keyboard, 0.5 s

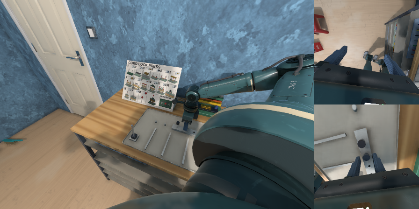R 160 484 427, 0 100 0, 38 0 92, 36. L -448 282 -38, -14 98 11, 62 0 79, 110. Base. Head -42 38. Camera 1358, 0 62 79, 100 0 0

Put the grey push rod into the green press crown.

R> f8 w1
